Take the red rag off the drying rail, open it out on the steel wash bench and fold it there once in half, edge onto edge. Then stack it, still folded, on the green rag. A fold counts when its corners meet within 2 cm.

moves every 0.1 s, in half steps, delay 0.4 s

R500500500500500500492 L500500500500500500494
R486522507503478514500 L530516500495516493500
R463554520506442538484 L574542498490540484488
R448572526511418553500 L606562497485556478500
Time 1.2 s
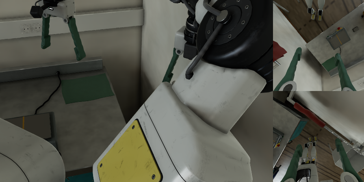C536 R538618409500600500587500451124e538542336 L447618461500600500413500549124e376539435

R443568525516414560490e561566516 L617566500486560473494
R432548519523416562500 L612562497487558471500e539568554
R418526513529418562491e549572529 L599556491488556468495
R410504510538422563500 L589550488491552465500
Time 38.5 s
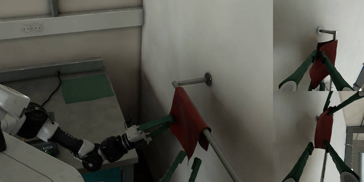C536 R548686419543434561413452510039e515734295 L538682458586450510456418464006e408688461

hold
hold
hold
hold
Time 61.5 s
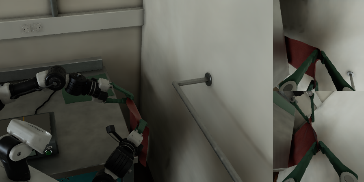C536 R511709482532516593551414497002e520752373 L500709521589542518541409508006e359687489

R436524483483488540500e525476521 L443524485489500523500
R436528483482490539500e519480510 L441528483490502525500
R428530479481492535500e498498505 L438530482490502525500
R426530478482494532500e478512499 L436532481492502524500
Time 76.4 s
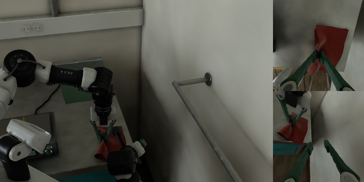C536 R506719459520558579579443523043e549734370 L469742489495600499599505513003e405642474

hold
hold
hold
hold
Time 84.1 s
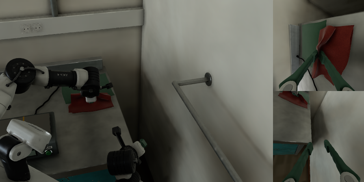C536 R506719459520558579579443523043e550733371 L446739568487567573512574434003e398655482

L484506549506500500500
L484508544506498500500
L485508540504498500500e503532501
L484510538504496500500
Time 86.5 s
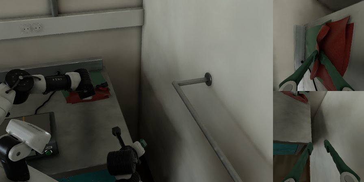C536 R506719459520558579579443523043e550733371 L440743586488557581509582444003e393669485

hold
L497496497491492499500
L490480497487482499500
L484468497487474494500
L478466498490472491500
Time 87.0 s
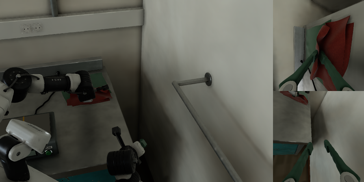C536 R506719459520558579579443523043e550733371 L441743582489557582508582444003e392667486

L472472500494470489500
L465482502497468491500
L463492503498468490500
L463496503501472491500
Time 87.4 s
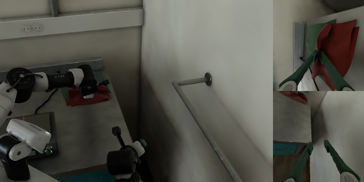C536 R506719459520558579579443523043e550733371 L439740582482563576516578440003e396666484

L475498503502484495500
L492498501
hold
hold
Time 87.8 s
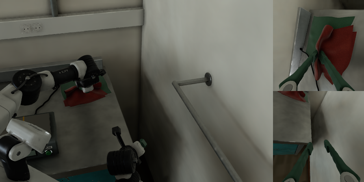C536 R506719459520558579579443523043e550733371 L432736582471567568536574443003e403667481

hold
hold
hold
L500498500
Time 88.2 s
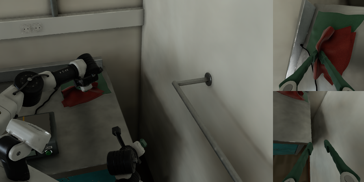C536 R506719459520558579579443523043e550733371 L429735582468567567542573446003e405668481

hold
hold
hold
hold
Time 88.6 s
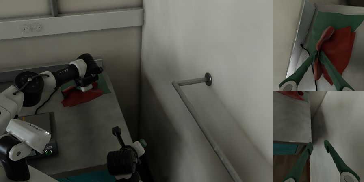C536 R506719459520558579579443523043e550733371 L429735582467567567542574446003e405668481

hold
hold
hold
hold
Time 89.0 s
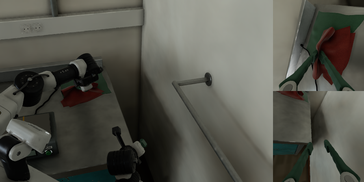C536 R506719459520558579579443523043e550733371 L429735582467567567541574446003e405668481

hold
hold
hold
hold
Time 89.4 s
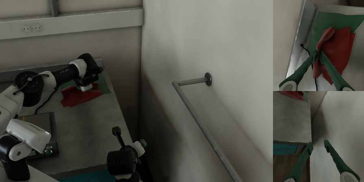C536 R506719459520558579579443523043e550733371 L429735582467567567541574446003e405668481

hold
hold
hold
hold
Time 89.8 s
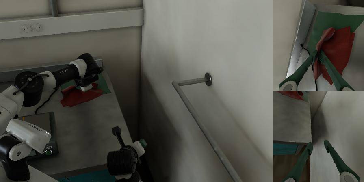C536 R506719459520558579579443523043e550733371 L429735582467567567541574446003e405668481

hold
hold
hold
hold
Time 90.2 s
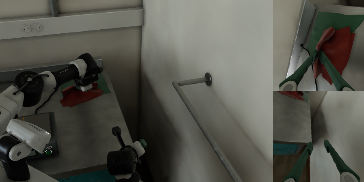C536 R506719459520558579579443523043e550733371 L429735582467567567541574446003e405668481

hold
hold
hold
hold
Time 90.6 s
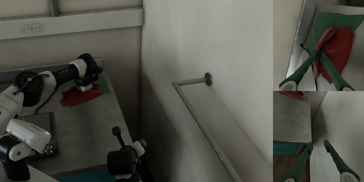C536 R506719459520558579579443523043e550733371 L429735582467567567541574446003e405668481

hold
hold
hold
hold
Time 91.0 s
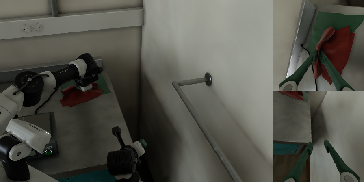C536 R506719459520558579579443523043e550733371 L429735582467567567541574446003e405668481

hold
hold
hold
hold
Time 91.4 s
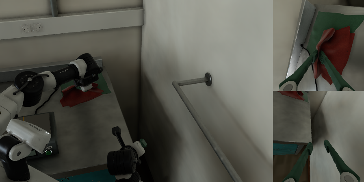C536 R506719459520558579579443523043e550733371 L429735582467567567541574446003e405668481

hold
hold
L504496505500516504500
L508492510496532508500
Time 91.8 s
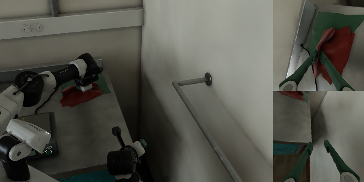C536 R506719459520558579579443523043e550733371 L429735582467567567541574446003e405668481

L505492513497540510500e409476531
L508494516499544509500
L514496520500544506500
L515498524502544506500
L515500529503542503500
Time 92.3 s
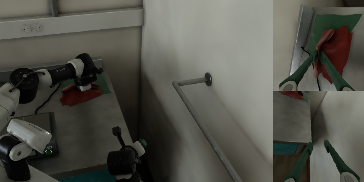C536 R506719459519558579579443523043e550733371 L430734583473567570533574442003e398665483

L512504532504542500500
L511508534504540500500
L509508535506536500500
L507504525504524499500
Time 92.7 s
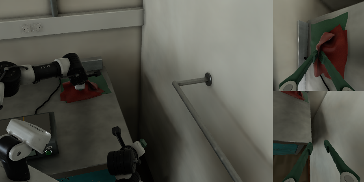C536 R506719459519558579579443523043e550733371 L433733587492565575508576435003e381661487

hold
hold
L502500499502502499500
hold
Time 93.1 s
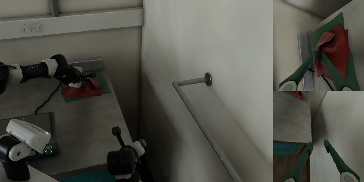C536 R506719459519558579579443523043e550733371 L435734594513563577489578438003e370662489

hold
L498500501
hold
L500500500
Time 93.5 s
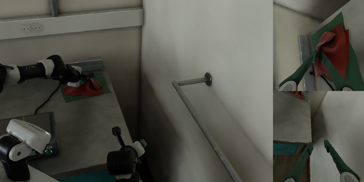C536 R506719459520558579579443523043e550733371 L435734596517562577487578439003e368662489

hold
hold
hold
hold
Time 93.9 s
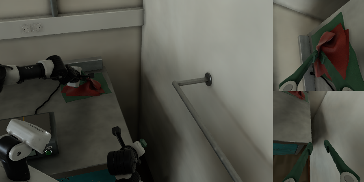C536 R506719459520558579579443523043e550733371 L435734596517562577486579440003e368662489

hold
hold
hold
hold
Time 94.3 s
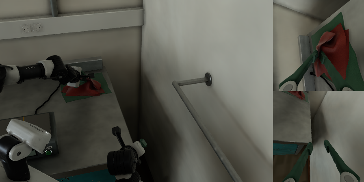C536 R506719459520558579579443523043e550733371 L435734596517562577486579440003e368662489

hold
hold
hold
hold
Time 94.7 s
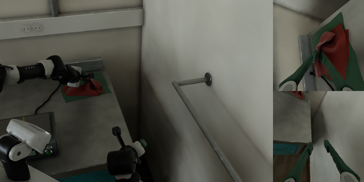C536 R506719459520558579579443523043e550733371 L435734596517562577486579440003e368662489

hold
hold
hold
hold
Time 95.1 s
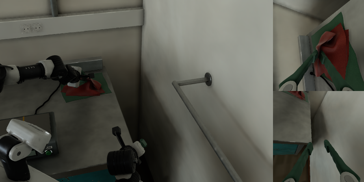C536 R506719459520558579579443523043e550733371 L435734596517562577486579440003e368662489

L500474487494492500500
L499450475488484502500
L505434468486482503500
L506436464485482501500
L506434459485480501500
L507434455484478502500
L515432448484480502500
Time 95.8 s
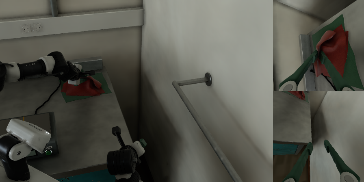C536 R506719459520558579579443523043e550733371 L435729593513565575489576436003e370659488

L519434442484480502500
L521440435483480500500
L526450426483480500500
L528458419483482500500e561456463
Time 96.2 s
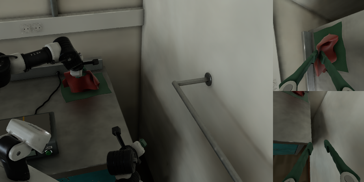C536 R506719459520558579579443523043e550733371 L436716585503572569498569428003e378650486

L532466414483484500500e556448456
L532470414485486499500e548448457
L531476416485488499500e541458460
L528484419487490499500e529460464
